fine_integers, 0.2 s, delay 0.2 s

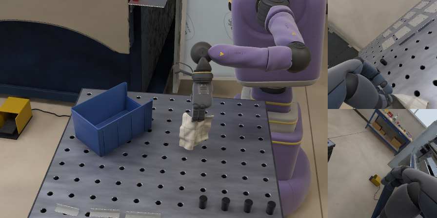R 412 37 1143, 0 0 -100, 100 0 0, 83, tips 17 -11 104, 26 92 107, 7 92 107. L 295 710 951, 1 -2 -100, 25 -97 2, 0, tips 17 -29 105, 26 -42 106, 7 -42 106. Camera 218 1809 1815, 13 -79 -60, -98 -18 2
41202,3696,114349,22189,22193,22,8260,1668,-1076,10424,2632,9176,10656,718,9176,10656,29518,70991,95072,30985,3901,134,0,1706,-2941,10520,2632,-4180,10593,718,-4181,10593

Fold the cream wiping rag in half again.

41205,3711,114348,22187,22191,28,8260,1667,-1073,10425,2632,9174,10657,718,9174,10657,29175,69523,94971,30716,4008,112,0,1706,-3330,10410,2632,-3888,10424,718,-3981,10593
